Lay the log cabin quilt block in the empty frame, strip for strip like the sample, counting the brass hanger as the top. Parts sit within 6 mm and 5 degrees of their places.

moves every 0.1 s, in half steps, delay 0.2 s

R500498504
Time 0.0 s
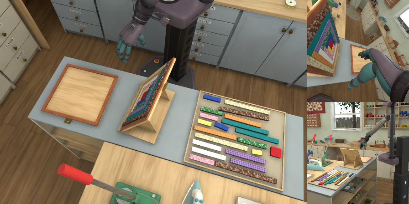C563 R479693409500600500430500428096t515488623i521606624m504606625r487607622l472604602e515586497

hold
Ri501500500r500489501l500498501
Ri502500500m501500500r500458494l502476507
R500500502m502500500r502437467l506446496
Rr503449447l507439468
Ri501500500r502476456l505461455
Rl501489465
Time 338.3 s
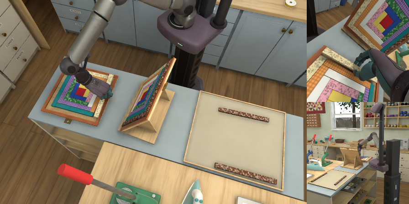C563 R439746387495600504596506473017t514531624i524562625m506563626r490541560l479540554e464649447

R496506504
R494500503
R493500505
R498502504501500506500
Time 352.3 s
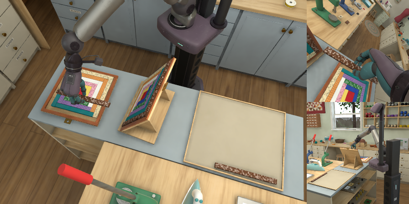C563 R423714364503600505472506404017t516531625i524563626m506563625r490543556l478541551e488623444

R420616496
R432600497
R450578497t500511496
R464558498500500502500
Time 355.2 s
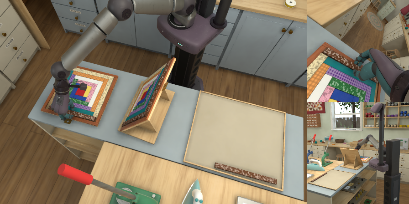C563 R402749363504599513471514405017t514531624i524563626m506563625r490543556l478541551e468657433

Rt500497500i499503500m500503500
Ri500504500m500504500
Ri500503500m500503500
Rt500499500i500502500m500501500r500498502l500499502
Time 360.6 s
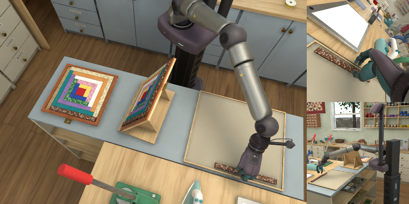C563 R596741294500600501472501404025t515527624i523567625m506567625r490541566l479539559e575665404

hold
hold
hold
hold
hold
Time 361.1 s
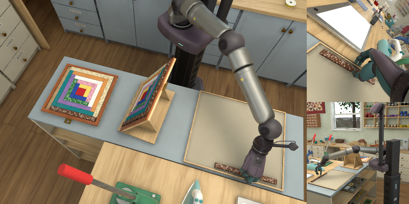C563 R600743293500600500473500404025t515527624i523567625m506567625r490541566l479539559e575672403

R497496506
R495496506
hold
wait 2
R499512506
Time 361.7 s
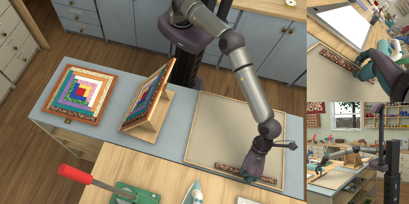C563 R599743293500600500473500404025t515527624i523567625m506567625r490541566l479539559e575671403

R501526506
R501534506
R501530506
R501520510
R502508516
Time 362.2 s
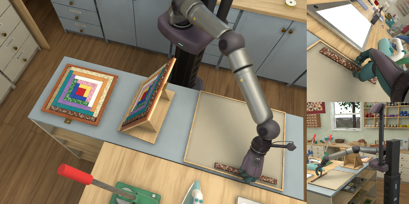C563 R599747293500600500473500404025t515527624i523567625m506567625r490541566l479539559e576673403

hold
R501498510
R498504504
R498508502
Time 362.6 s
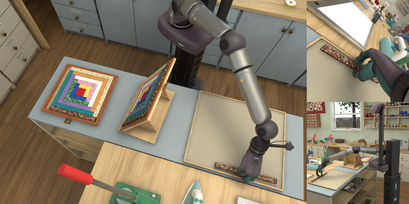C563 R600749295500600500473500404025t515527624i523567625m506567625r490541566l479539559e577672403

hold
R498504502
Rm501500500
hold
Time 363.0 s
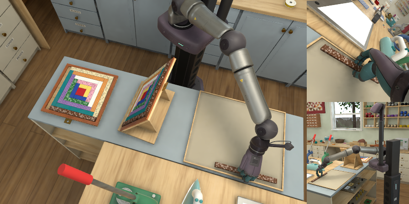C563 R600750295500600500473500404024t515527624i523567625m506567625r490541566l479539559e577672403

Rm501500501
Rt500505500m500501501
hold
Rm499500500
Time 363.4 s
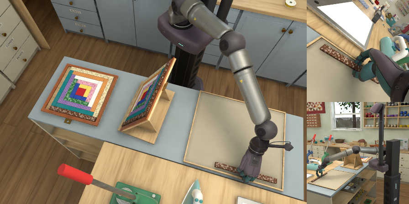C563 R599751295500600500473500404025t515527624i524567625m507567625r490541566l479539559e577673403

Rt500504500
Rt500504500
Rt500499500i500499500m500498499
Rt500503499i500497500m500496499r500500499
Rt501508497i500494498m500495498r500500497l500501498
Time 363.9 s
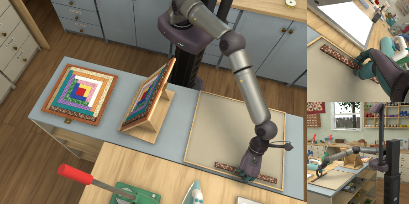C563 R600751295500600500473500404020t515532625i524567626m506567626r490541566l479539559e577673403

Rt501511496i499494498m500495498l501500497
Rr500500497l501501497
Rt501511497m500495499r500500497l501501497
hold
Rr500500497l500500498
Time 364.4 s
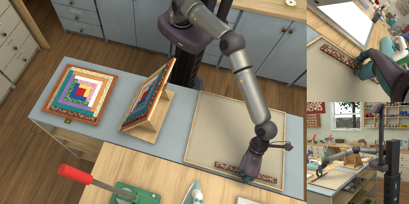C563 R599751295500600500473500404017t515533624i523565625m506566625r490541562l479540556e577673403

Rr500500497l500500498
hold
R500494504r500501497l500501498
R500486504
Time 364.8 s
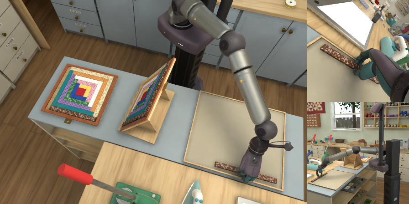C563 R599751295500600500473500404017t515533624i523566625m506566625r491541559l479540554e577673403

R500472504
R500454504i500495499r499501499l500501499
R500442504
R500436504
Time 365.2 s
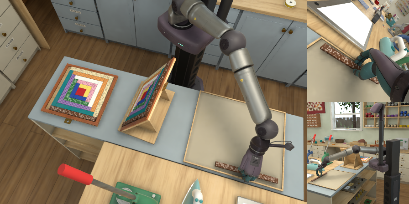C563 R599748295500600500473500404017t515533624i523566625m506566625r491541557l479541552e577672403

R500446504
R500466504
hold
R500494504
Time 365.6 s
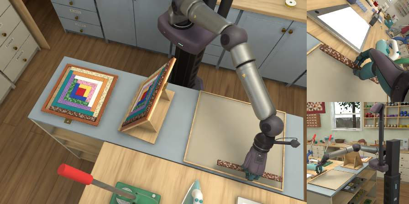C563 R600739295500600500473500404017t515533624i524566625m506566625r490542556l478542551e576667404

hold
hold
R483482510500504500500
R464464516500506500500
R437436525500510500500
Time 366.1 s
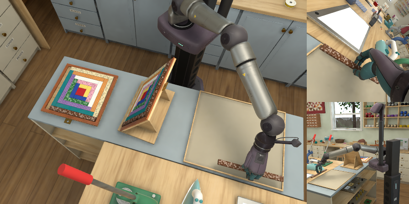C563 R600738295500600500473500404017t515533624i524566625m506566625r490542556l478542551e576666405

R418418534500512500500
R399400540500518500500
R387388544500522500500
R380382548502526500500
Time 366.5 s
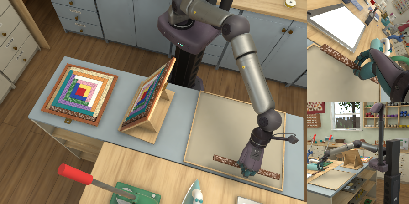C563 R591730298500600500468500405017t515534624i524566625m506566625r490542556l478542551e574654408

R378378547502528500500
R376378547502530500500
R376378547502532500500
R374380549502534500500
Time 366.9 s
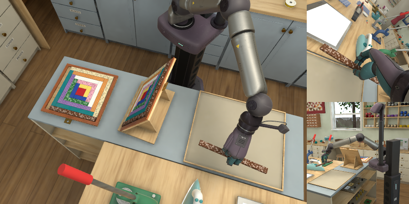C563 R573712304501600500456500410017t515534624i524566625m506566625r490542556l478542551e569637416

R374384551502536500500
R372388553502536500500
R370392555502538500500
R363398558502538500500
